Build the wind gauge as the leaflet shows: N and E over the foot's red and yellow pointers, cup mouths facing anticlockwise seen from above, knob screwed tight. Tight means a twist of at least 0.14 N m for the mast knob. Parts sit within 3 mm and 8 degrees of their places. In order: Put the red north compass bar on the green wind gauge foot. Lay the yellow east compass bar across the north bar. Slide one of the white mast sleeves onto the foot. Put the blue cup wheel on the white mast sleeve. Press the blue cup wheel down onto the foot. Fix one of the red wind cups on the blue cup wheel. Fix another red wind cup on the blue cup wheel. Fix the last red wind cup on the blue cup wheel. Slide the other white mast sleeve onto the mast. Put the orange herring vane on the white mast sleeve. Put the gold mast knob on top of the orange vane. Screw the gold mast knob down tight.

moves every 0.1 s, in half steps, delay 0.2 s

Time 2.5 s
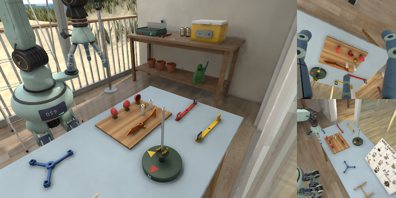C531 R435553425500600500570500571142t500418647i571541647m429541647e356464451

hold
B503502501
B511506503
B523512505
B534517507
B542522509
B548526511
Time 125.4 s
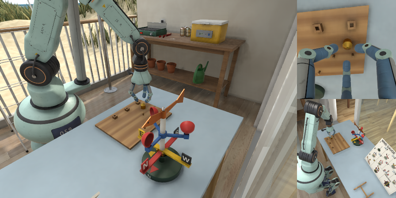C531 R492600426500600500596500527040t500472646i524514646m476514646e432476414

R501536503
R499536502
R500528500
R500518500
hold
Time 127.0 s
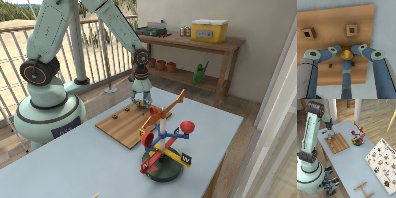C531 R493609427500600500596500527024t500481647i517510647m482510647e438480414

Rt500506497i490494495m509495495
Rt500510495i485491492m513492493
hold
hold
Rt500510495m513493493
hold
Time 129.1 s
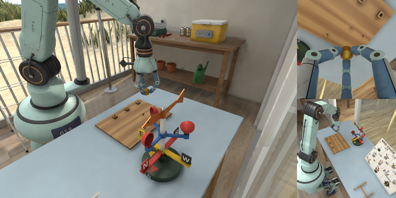C531 R499574402500600500551500586021t500482646i515509646m484509646e422471407

R520452413498430499500
R522454414500430500500
R521456416500430500500
R518458417498430499500
R516460418498432499500
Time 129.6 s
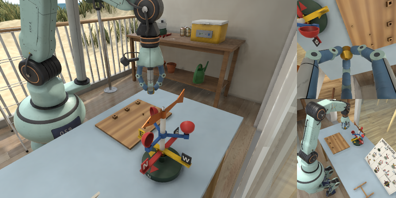C531 R504561378500600501487499599021t500482646i516509646m484509646e424474402

R515460414498432499500
R516460412498436499500
R517462415498446499500
R519470422497464501500
R518480436497480501500
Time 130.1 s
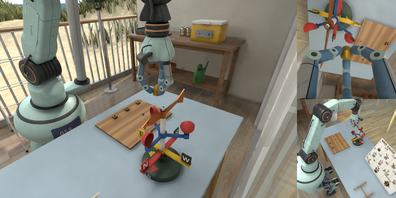C531 R508550355500600501434500575021t500482646i515509646m484509646e431480393

R511490453500490500500
R506500472
R502514490
R501518498498500499500
hold
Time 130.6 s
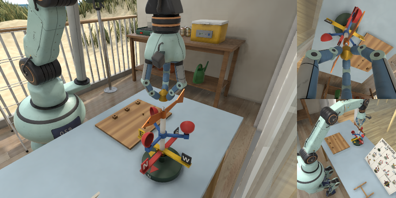C531 R511549343500600500426500568021t500482646i515509646m484509646e436486388

hold
hold
R499502502
R499508502
R500510500
R500510500
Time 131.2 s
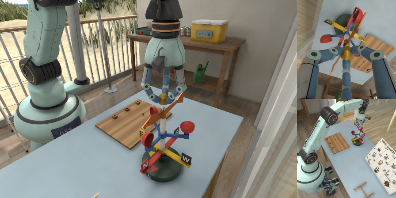C531 R511550344500600500426500568021t500482646i515509646m484509646e436485388

R500512500
R500512500
R500510500m515493493
R500510500
R500510500
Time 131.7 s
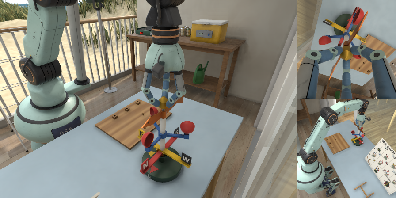C531 R511554344500600500426500568021t500482646i515509646m484509646e436486388

R500506500
R500504500
hold
R500500500
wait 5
R502502501500546500500
R502502501500592500500
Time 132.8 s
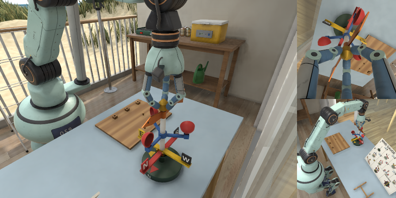C531 R511555344500600500426500568021t500482646i516509646m484510646e436486388

R500502500500608500500
R500502500500610500500i483492491m513491493
R500502500500610500500
R500502500500610500500
R500500500500610500500
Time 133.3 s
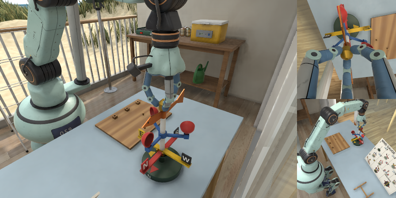C531 R511555344500600500503500600020t500482646i516508646m484510646e436486388

R500500500500610500500
R500500500500610500500
R500500500500610500500
R500500500500610500500
R500500500501610498500
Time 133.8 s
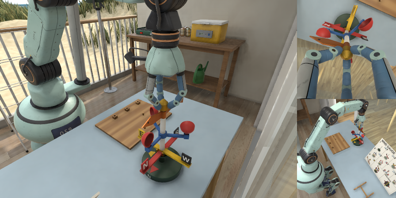C531 R511555344500600500588501547020t500482646i516508646m484510646e437486388

R500500500501610498500
R500500500500610500500i483493491m513491492
R500500500500608500500
R500500500500610500500
R500500500500610500500
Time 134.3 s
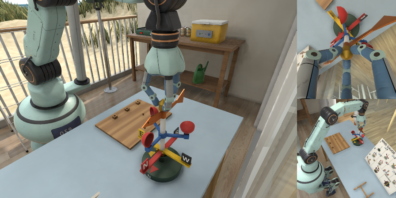C531 R511555344500600500585500447020t500482646i516508646m484510646e436485388

R500500500500608500500
R500500500500610500500
R500500500500610500500
R500500500500610500500
R500500500500608500500
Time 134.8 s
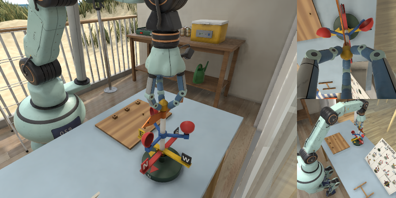C531 R511555344500600500497500400020t500482646i516509646m484509646e437486388

R500500500500610500500
R500500500498610499500
R500500500498610499500
R500500500500608500500
R500500500500610500500
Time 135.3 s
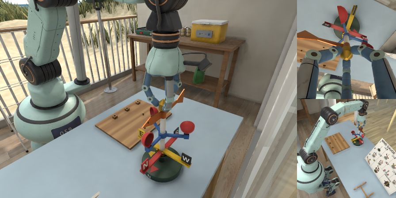C531 R511555344500600500412500453020t500482646i516509646m484509646e436486388

R500500500500602500500
R500500500500562500500
R500500500500522500500
hold
hold
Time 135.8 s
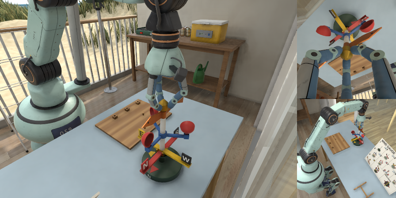C531 R511555344500600500405500530020t500482646i516509646m484509646e437486388

Rt500509496i487495494m510493495
Rt500503499i495498498m503498499
Rt500499500i501500500m499501500
Rt500497500i503501500m498501500
Rt500497500i502501500m498501500
hold
Ri502501500
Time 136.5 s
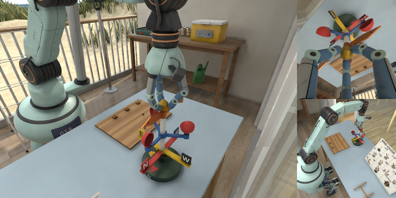C531 R511555344500600500405500530027t500479646i518510647m481511646e437486388

Rt500499500i502502500
Rt500498500m499501500
R499500502
R499500502500492500500m499501500
R500498500500454500500
R500498500500412500500
R500500500500394500500
R500502500500392500500
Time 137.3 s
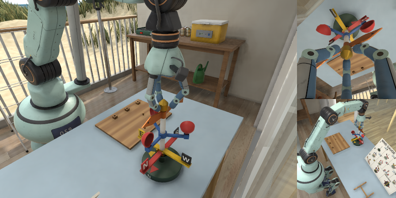C531 R511555344500600500400500506031t500476646i520512647m480512646e436486388

R500502500500390500500
R500502500500390500500
R500500500500390500500
R500498500500392500500
R500498500500390500500
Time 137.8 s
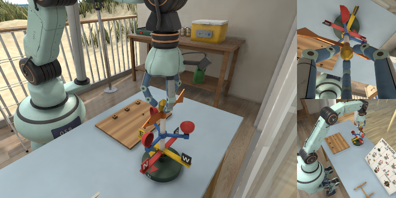C531 R511555344500600500444500417031t500476646i520512647m480512646e436485388

R500500500500390500500
R500500500500392500500
R502500501500392500500
R500500500499390502500
R500502500499388502500
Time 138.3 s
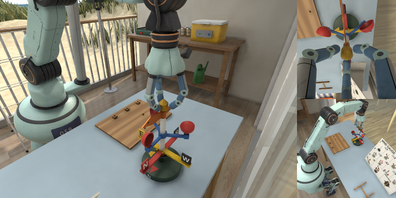C531 R511555344500600500543500410031t500476646i520512647m480512646e436485388

R500500500502390501500
R500500500502390501500
R500500500500392500500
R500500500500390500500
R500500500500390500500
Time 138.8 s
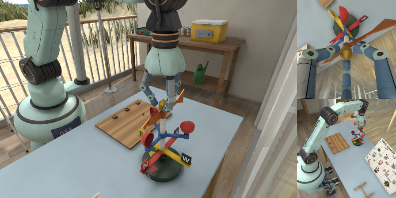C531 R511555344500600500600500492031t500476646i520512647m480512646e436486388

R500500500500390500500
R500500500500390500500
R501500498500390500500
R500500500500392500500
R500500500500392500500
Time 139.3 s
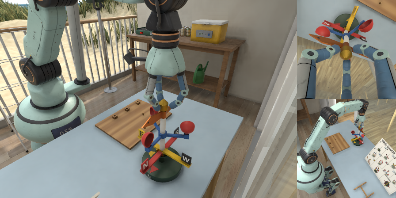C531 R511555344500600500556500583031t500476646i520512647m480512646e437486388

R500500500498392499500
R500502500498392499500
R499500502500390500500
R500500500500396500500
R500500500500438500500
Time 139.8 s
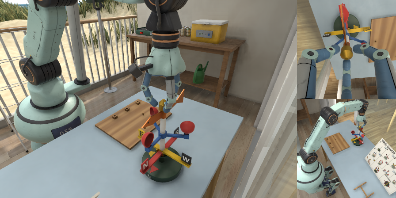C531 R511555344500600500457500591031t500476646i520512647m480512646e436486388

R500500500500480500500
hold
R500500500500500500500
Rt500504500i496498500m503498500
hold
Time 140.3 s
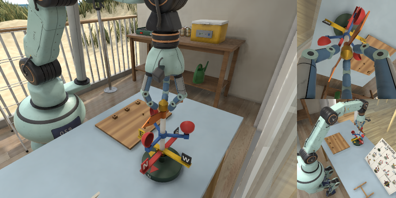C531 R511555344500600500426500567031t500476646i520512647m480512646e436486388

Rt500504500i496497500m503498500
Rt500504500i496497500m503498500
R500500500500508500500t500499500i500500499m503498500
R500500500500546500500i500500499m504498500
R500500500500588500500t500505498i493496497m505497498
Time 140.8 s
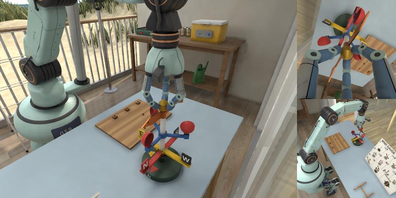C531 R511555344500600500428500569024t500480647i517510647m483510647e436486388

R500500500500606500500t500510496i487493494m510493494
R500500500500610500500t500514494i482490491m515490491
R500500500500610500500m515490491
R500500500500610500500m514490491
R500498500500610500500
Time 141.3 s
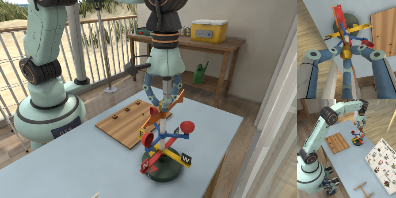C531 R511555344500600500514500599021t500481646i516509646m485510646e436486388

R500498500500610500500
R500500500500610500500
R498498499500610500500
R498498499500610500500
R498498499500610500500
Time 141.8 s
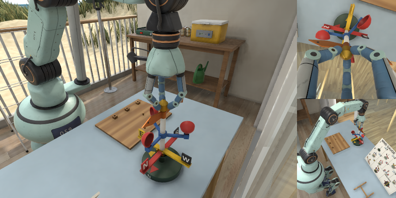C531 R511555344500600500593501538021t500481646i515509646m485510646e437486388

R498498499501612498500
R498498499501610498500
R499498502500608500500
R499500502500610500500
R499500502500610500500
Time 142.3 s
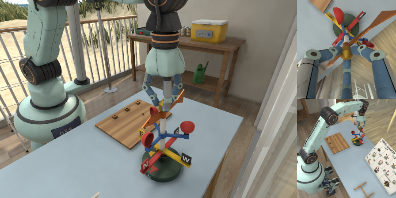C531 R511555344500600500579500439021t500481646i515509646m485510646e436486388

R499498502500610500500
R499498502500610500500
R499498502500610500500
R499498502500610500500
R499498502500610500500i483492491
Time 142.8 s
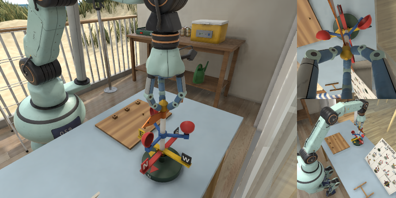C531 R511555344500600500487500401021t500481646i515509646m485510646e436486388

R499498502500608500500
R499498502500610500500
R499498502500610500500
R501498503500610500500
R501498503500608500500
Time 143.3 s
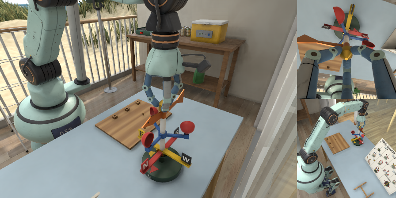C531 R511555344500600500407500462020t500481646i515509646m485510646e436486388

R501498503500602500500
R501498503500564500500
hold
R502498501500504500500
hold
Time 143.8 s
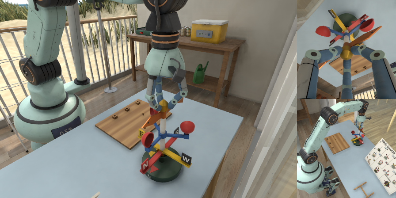C531 R511555344500600500405500530020t500481646i515509646m485510646e436486388

hold
Rt500509496i487493493m510492494
Rt500503499i495498498m504497498
Rt500499500i501501500m499500500
Rt500497500i503501500m497501500
Rt500497500i502501500m497501500
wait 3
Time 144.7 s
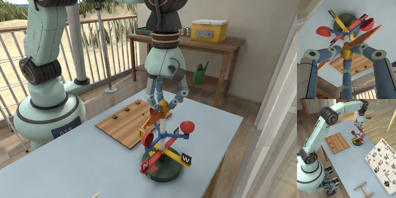C531 R511555344500600500405500531028t500478646i519511647m482512646e437486388

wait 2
R500498500500492500500
R500498500500454500500i501501500m499500500
R500500500500412500500t500499500i502501500
R500502500500392500500m498500500
R500502500500390500500
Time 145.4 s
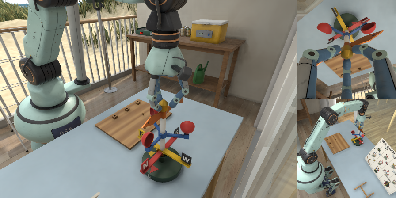C531 R511555344500600500400500497029t500477646i519512647m481512646e437486388

R500500500500390500500
R498500499500390500500
R498500499500390500500
R500500500500390500500
R500500500500392500500
